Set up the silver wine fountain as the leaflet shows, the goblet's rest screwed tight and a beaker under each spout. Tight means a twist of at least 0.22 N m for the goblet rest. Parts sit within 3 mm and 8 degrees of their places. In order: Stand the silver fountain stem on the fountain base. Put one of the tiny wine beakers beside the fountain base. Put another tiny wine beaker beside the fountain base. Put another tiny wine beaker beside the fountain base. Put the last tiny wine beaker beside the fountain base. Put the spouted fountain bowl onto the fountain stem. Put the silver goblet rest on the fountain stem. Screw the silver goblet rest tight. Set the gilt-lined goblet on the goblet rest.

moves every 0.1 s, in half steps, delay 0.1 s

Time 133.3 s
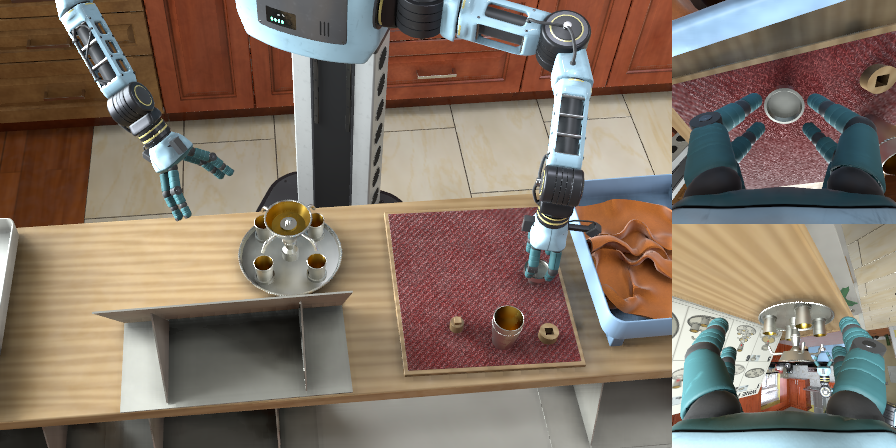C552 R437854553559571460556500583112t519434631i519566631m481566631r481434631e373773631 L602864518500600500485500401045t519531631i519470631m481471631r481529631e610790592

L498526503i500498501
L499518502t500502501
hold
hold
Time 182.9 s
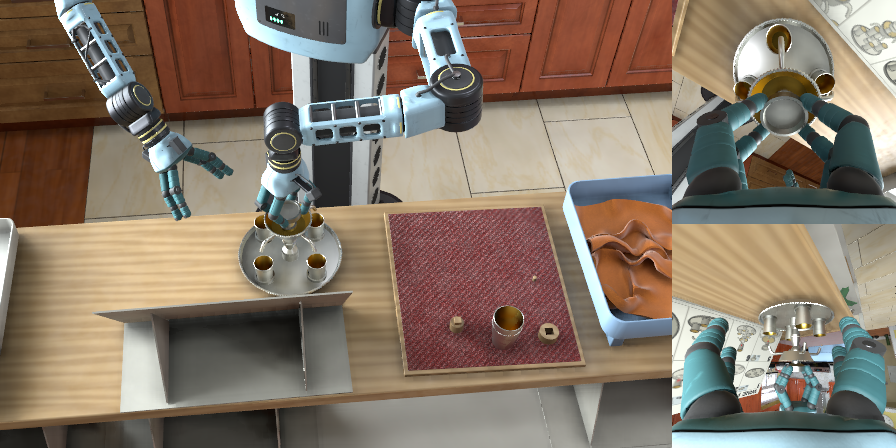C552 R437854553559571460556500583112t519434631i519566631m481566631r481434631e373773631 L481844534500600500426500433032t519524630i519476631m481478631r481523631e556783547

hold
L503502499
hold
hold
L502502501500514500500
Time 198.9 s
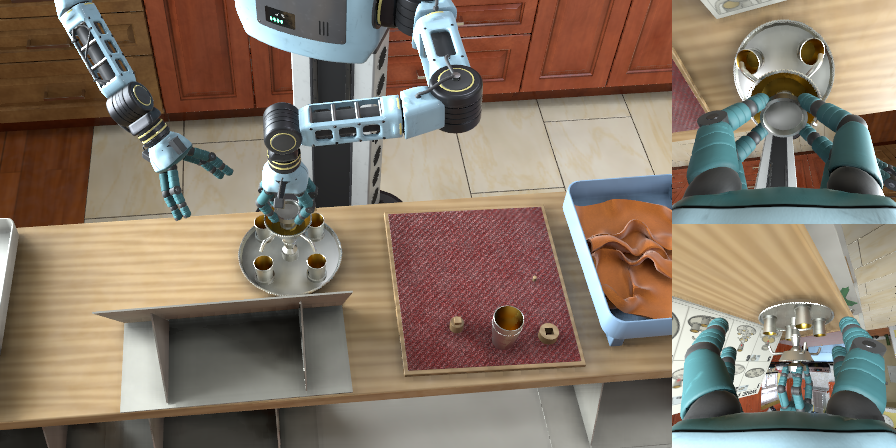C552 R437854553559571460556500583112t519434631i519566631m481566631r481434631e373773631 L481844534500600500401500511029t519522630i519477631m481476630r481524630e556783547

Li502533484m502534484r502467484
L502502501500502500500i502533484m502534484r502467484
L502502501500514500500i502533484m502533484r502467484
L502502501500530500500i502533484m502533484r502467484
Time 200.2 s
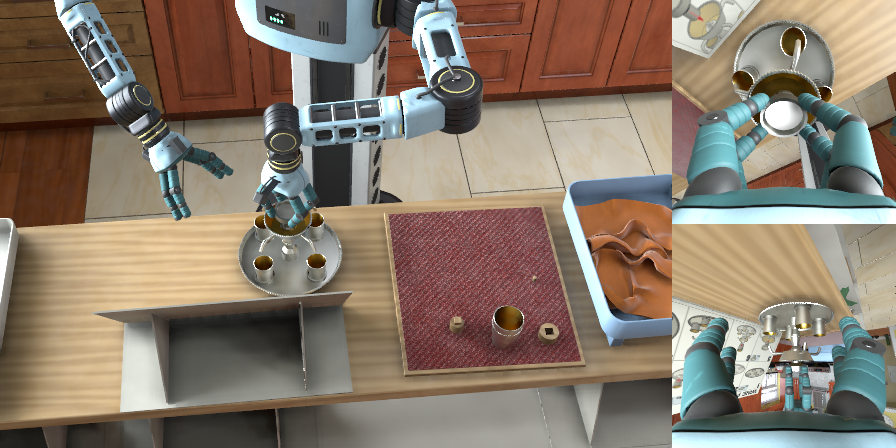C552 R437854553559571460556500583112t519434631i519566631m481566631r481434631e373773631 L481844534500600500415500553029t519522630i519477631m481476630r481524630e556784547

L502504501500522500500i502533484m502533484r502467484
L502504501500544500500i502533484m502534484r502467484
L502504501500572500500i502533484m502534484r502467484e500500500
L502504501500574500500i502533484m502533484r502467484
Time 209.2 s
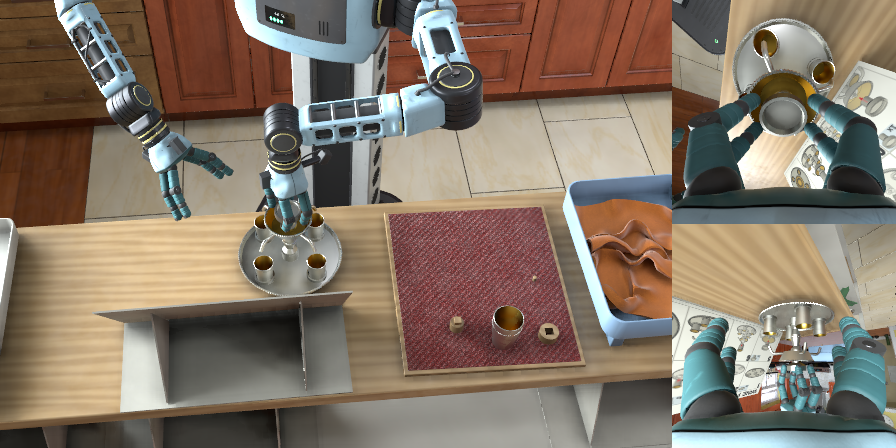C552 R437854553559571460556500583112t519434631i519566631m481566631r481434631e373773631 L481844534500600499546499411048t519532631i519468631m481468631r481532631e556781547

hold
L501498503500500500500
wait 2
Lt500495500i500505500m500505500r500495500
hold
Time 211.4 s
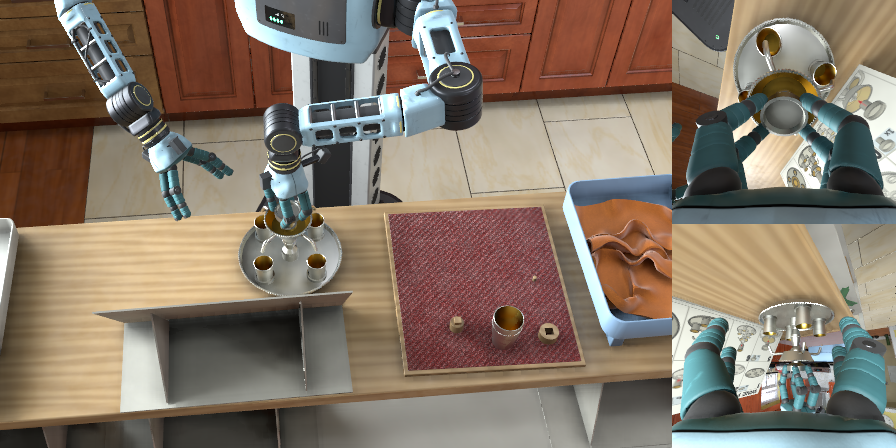C552 R437854553559571460556500583112t519434631i519566631m481566631r481434631e373773631 L480844534500600500548500412032t520523630i519475631m481477630r481524631e556782547

L502504501500554500500
L502504501500566500500t499482494i500530487m500527488r500472488
L502504501500556500500t499480492i500534484m500531485r500468485
Lt499477491i500537481m500534483r500465482
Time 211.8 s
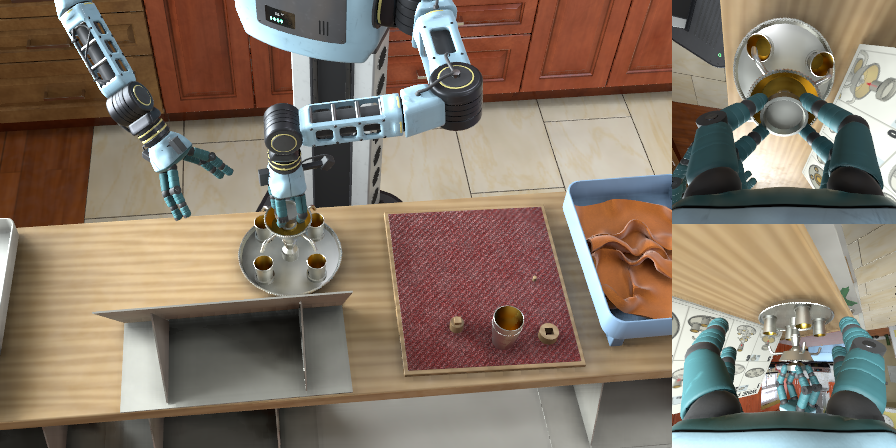C552 R437854553559571460556500583112t519434631i519566631m481566631r481434631e373773631 L481844534500600500522500402031t520523630i519476631m481477630r481523630e556782547

hold
hold
hold
hold
L502504501498514499500
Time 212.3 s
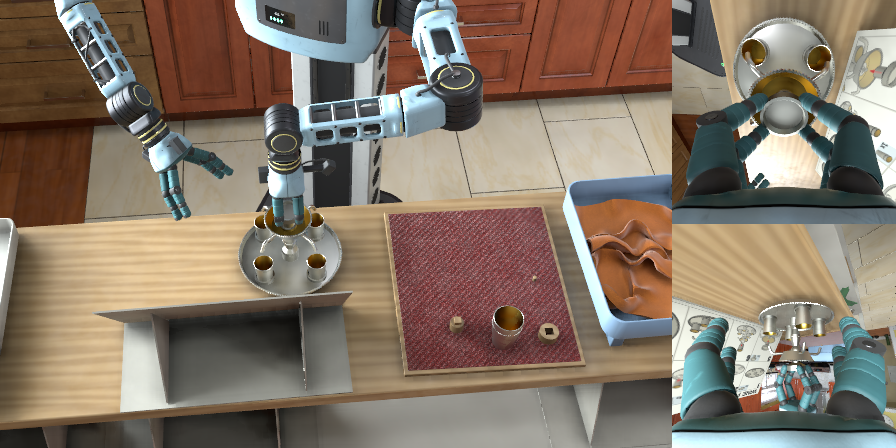C552 R437854553559571460556500583112t519434631i519566631m481566631r481434631e373773631 L480844534499600500513500401031t520523630i519476631m481478630r481523630e556782547

L502504501498530499500
L502504501500554500500
L502504501501568498500
L502504501501556498500
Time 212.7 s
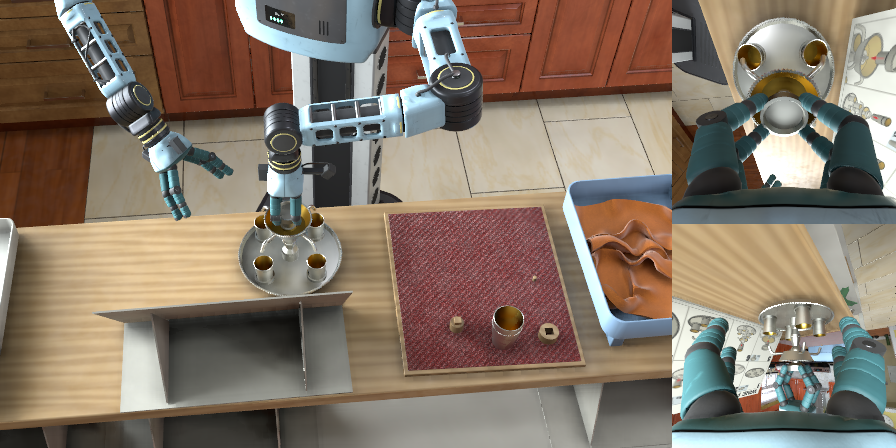C552 R437854553559571460556500583112t519434631i519566631m481566631r481434631e373773631 L480844534500600500499500400030t520523630i519476631m481478630r481523630e556782547

hold
L502504501500514500500
hold
hold
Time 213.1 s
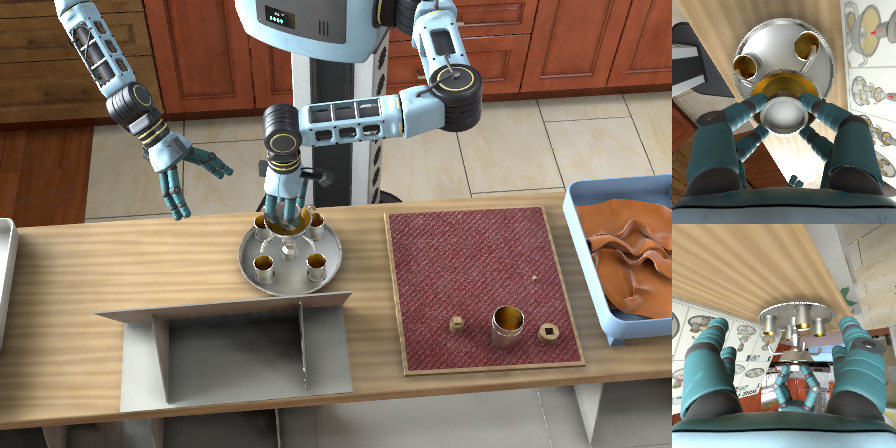C552 R437854553559571460556500583112t519434631i519566631m481566631r481434631e373773631 L480844534500600500475500403030t520523630i519476631m481478630r481523630e556783547

hold
L503504499498514499500t498478492i501536482m501533484r501466483
L503504499498530499500i501536482m501533484r501466483
L502504501498554499500i501536482m501533484r501466483
L502504501500568500500i501536482m501533484r501466483
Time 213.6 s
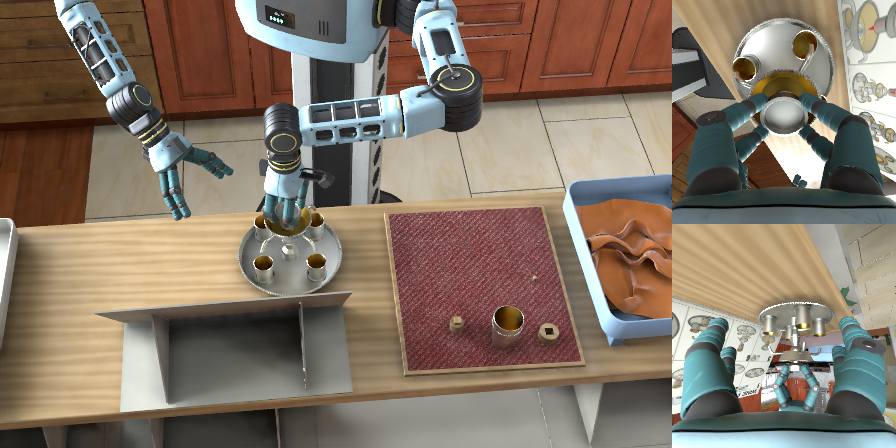C552 R437854553559571460556500583112t519434631i519566631m481566631r481434631e373773631 L481844534500600500468500405031t520523630i519476631m481478630r481523630e556783547

L502504501500556500500i501536482m501533484r501466483e496496500
L503504499500534500500i501536482m501533484r501466483
Li501536482m501533484r501466483
Li501536482m501533484r501466483
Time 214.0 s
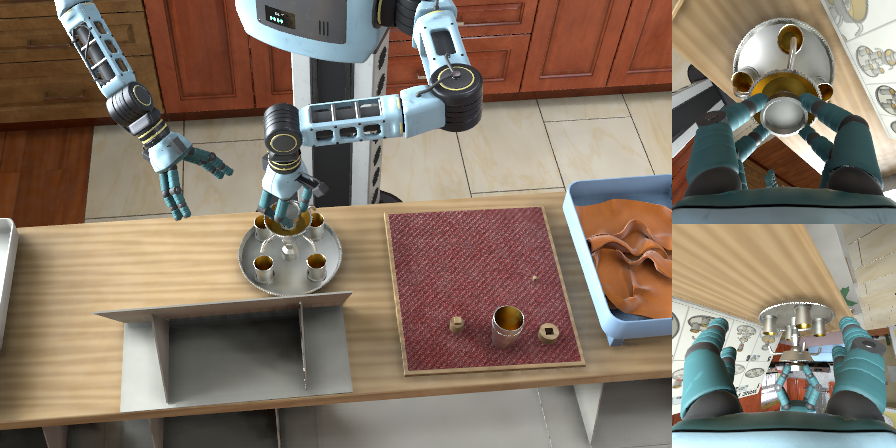C552 R437854553559571460556500583112t519434631i519566631m481566631r481434631e373773631 L481844534500600500441500419031t519523630i519476631m481478630r481523630e556782547

Li502536482m502533484r502466483
Li502536482m502533484r502466483
L502504501500506500500i502536482m502533484r502466483
L502504501498520499500i502536482m502533484r502466483
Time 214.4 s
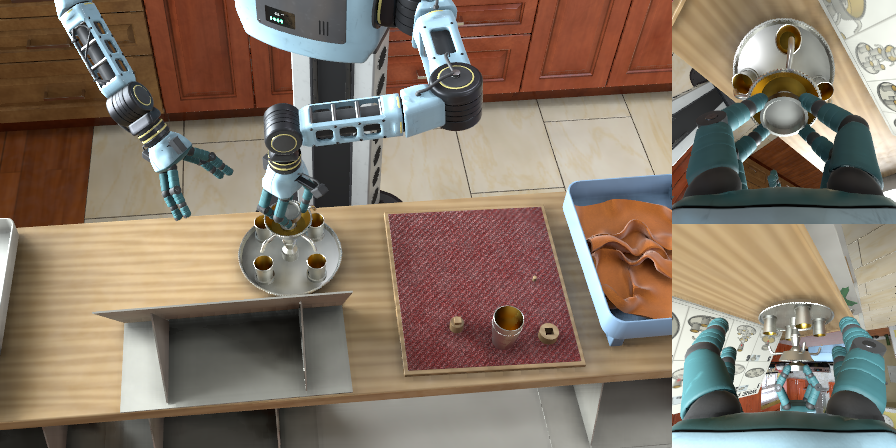C552 R437854553559571460556500583112t519434631i519566631m481566631r481434631e373773631 L481844534500600500440500420031t519523630i519476631m481478630r481523630e556782547

L502504501498540499500i502536482m502533484r502466483
L502504501498564499500i502536482m502533484r502466483
L502504501500564500500i502536482m502533484r502466483
L503504499500546500500i502536482m502533484r502466483
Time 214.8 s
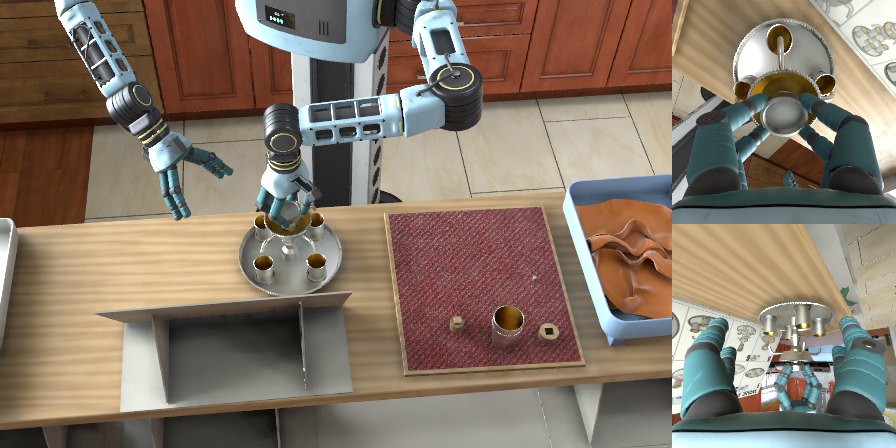C552 R437854553559571460556500583112t519434631i519566631m481566631r481434631e373773631 L481844534500600500423500437031t519523630i519476631m481478630r481523630e556782547

Li502536482m502533484r502466483
Li502536482m502533484r502466483
Li502536482m502533484r502466483
L502504501i502536482m502533484r502466483
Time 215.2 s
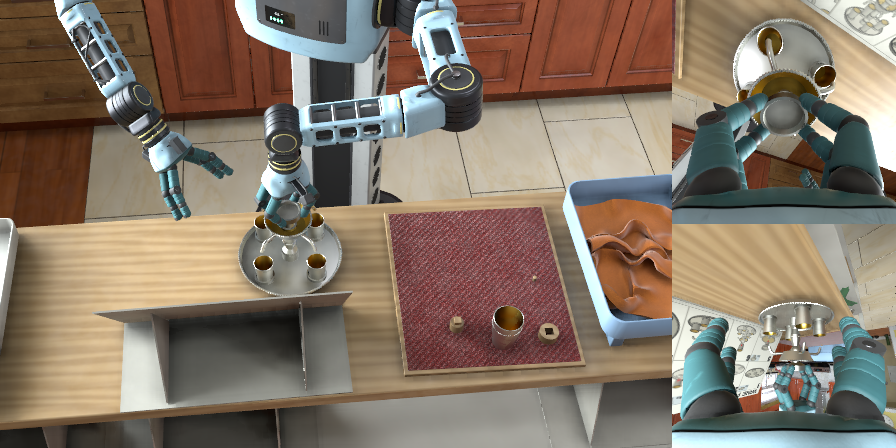C552 R437854553559571460556500583112t519434631i519566631m481566631r481434631e373773631 L481844534500600500414500448031t519523630i519476631m481478630r481523630e556783547

L502504501500502500500i502536482m502533484r502466483
L502504501500514500500i502536482m502533484r502466483
L502504501500530500500i502536482m502533484r502466483
L502504501498552499500i502537482m502533484r502466483
L502504501498566499500i502537482m502533484r502466483
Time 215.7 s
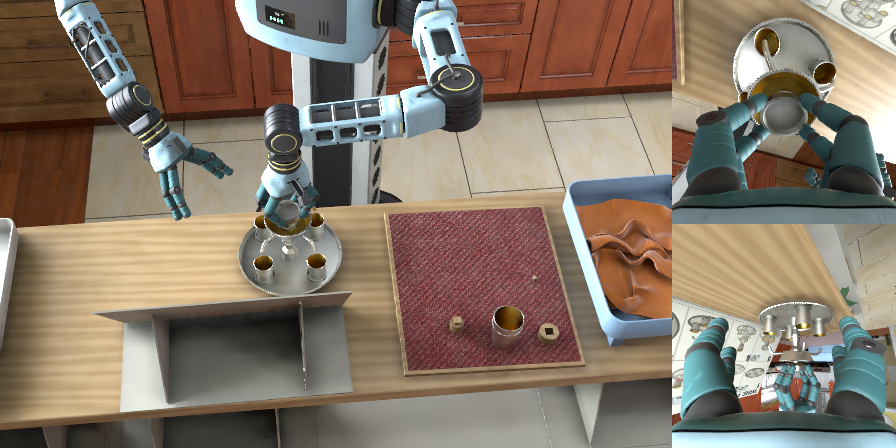C552 R437854553559571460556500583112t519434631i519566631m481566631r481434631e373773631 L481844534500600500410500457031t519523630i519476631m481478630r481523630e556783547

L502504501498556499500i502536482m502533484r502466483
L502504501500534500500i502536482m502533484r502465483
Li502536482m502533484r502465483
Li502536482m502533484r502465483
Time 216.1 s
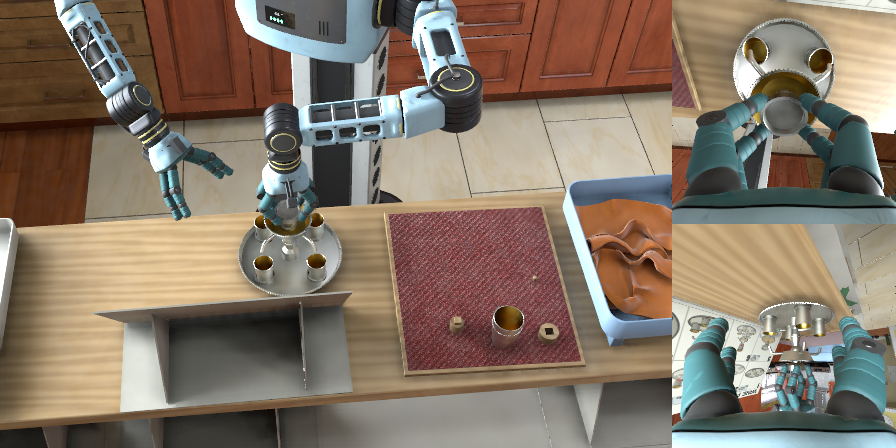C552 R437854553559571460556500583112t519434631i519566631m481566631r481434631e373773631 L481844534500600500401500483030t519523630i519476631m481478630r481523630e556783547

Li502536481m502533484r502465482
Lt498479492i502536481m502533484r502465482
L502504501500508500500i502536481m502533484r502465482
L500504500500520500500i502536481m502533484r502466482
L500504500500542500500i502536481m502533484r502466482
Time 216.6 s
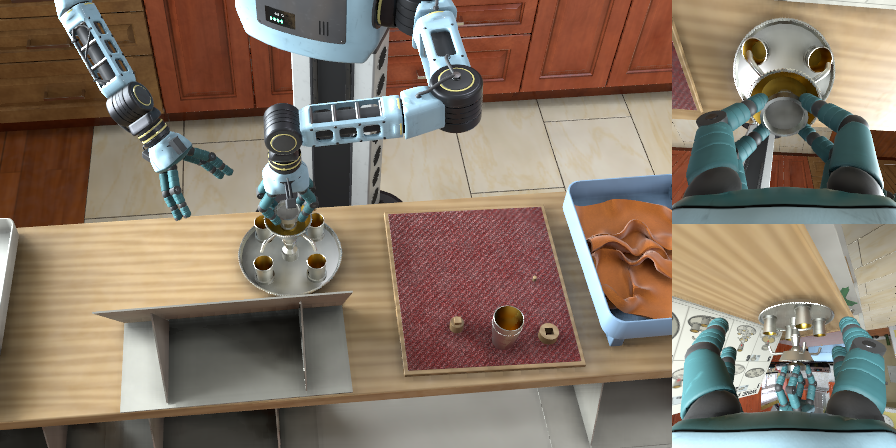C552 R437854553559571460556500583112t519434631i519566631m481566631r481434631e373773631 L481844534500600500401500486031t519523630i519476630m481478630r481523630e556783547

L502504501499564502500i502536481m502533484r502465482
L502504501499564502500i502536481m503533484r502466482
L502504501499544502500i502536481m503533484r502466482
L500504500498522499500i503536481m503533484r503465482
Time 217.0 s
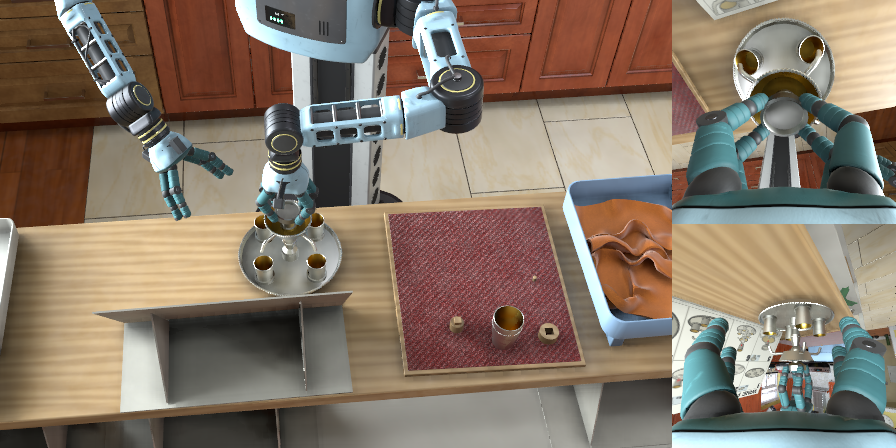C552 R437854553559571460556500583112t519434631i519566631m481566631r481434631e373773631 L481844534500600500401500517030t519523630i519476630m481478630r481523630e556784547

Li503536481m503533484r503465482
Li503536481m503533484r503465482
Li503536481m503533484r503465482
L502504501500502500500i503536481m503533484r503465482
L502504501500514500500i503536481m503533484r503465482
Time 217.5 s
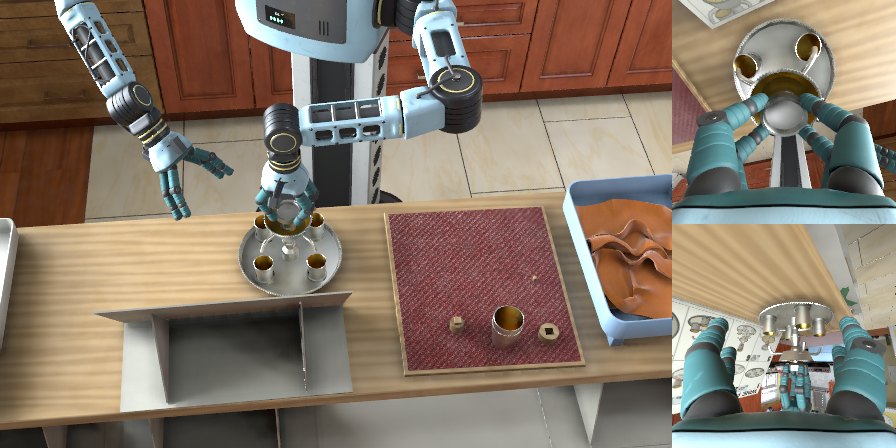C552 R437854553559571460556500583112t519434631i519566631m481566631r481434631e373773631 L481844534500600500403500522030t519523630i519476630m481478630r481523630e556784547

L502504501500530500500i503536481m503533484r503465482
L500504500499552502500i503536481m503533484r503465482
L500504500499568502500i503536481m503533484r503465482
L500504500499556502500i503536481m503533484r503465482
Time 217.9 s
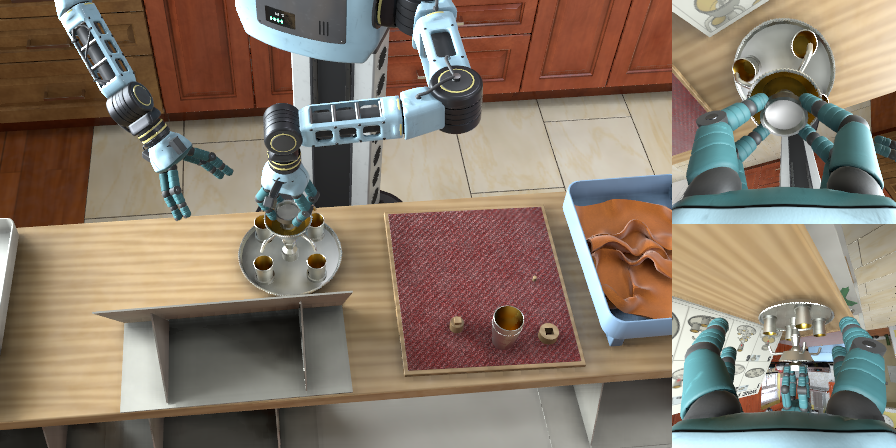C552 R437854553559571460556500583112t519434631i519566631m481566631r481434631e373773631 L481844534500600500406500535030t519523630i519476630m481478630r481523630e556784547

L502504501500534500500i503536481m503533484r503465482
Li503536481m503533484r503465482e496496500
Li503536481m503533484r503465482
Li503536481m503533484r503465482
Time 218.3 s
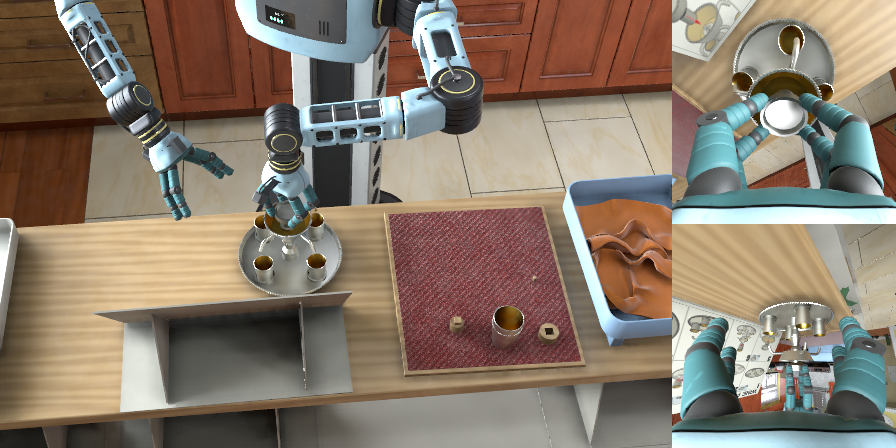C552 R437854553559571460556500583112t519434631i519566631m481566631r481434631e373773631 L481844534500600500418500557030t519523630i519476630m481478630r481523630e556784547

Li503536481m503533484r503465482
Li503536481m503533484r503465482
L500504500499508502500i503536481m503533484r503465482
L500504500499520502500i503536481m503533484r503465482
L500504500500528500500i503536481m503533484r503465482
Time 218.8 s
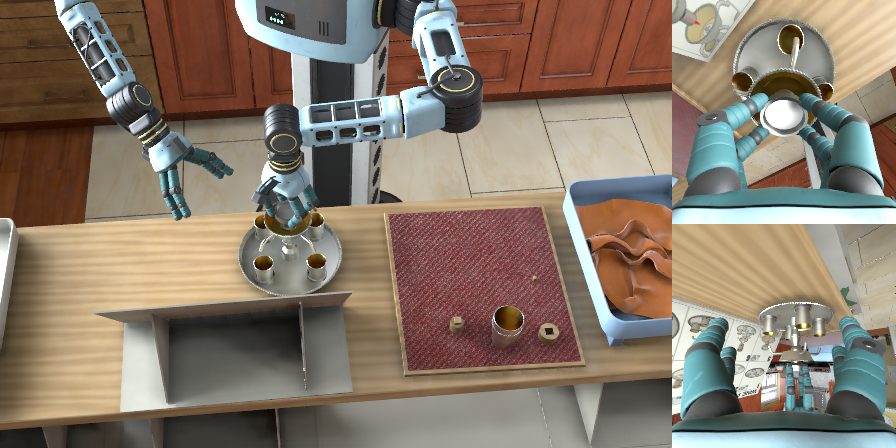C552 R437854553559571460556500583112t519434631i519566631m481566631r481434631e373773631 L481844534500600500418500558030t519523630i519476630m481478630r481523630e556783547

L502504501500528500500i503536481m503533484r503465482
L500504500500522500500i503536481m503533484r503465482
Li503536481m503533484r503465482
Li503536481m503533484r503465482
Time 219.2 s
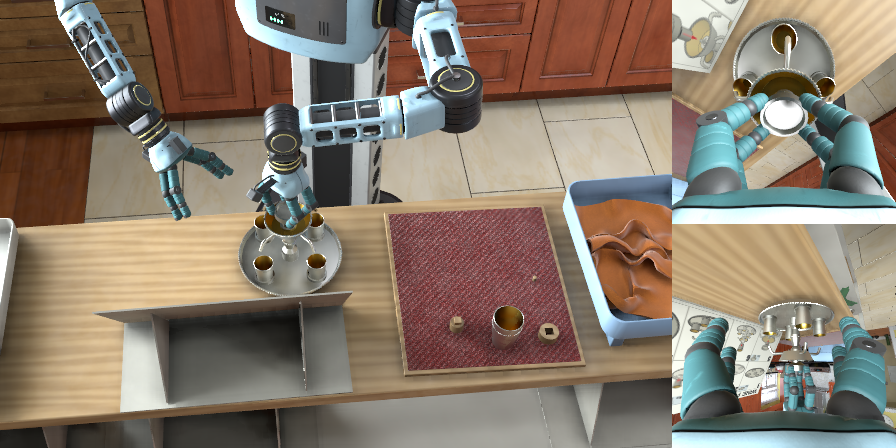C552 R437854553559571460556500583112t519434631i519566631m481566631r481434631e373773631 L481844534500600500427500569030t519523630i519476630m481478630r481523630e556784547

Li503536482m503533484r503465482
Li503536482m503533484r503465482
Li503536482m503533484r503465482
L502504501499502502500i503536482m503533484r503465482
L502504501499514502500i503536482m503533484r503465482
L502504501499526502500i503536482m503533484r503465482
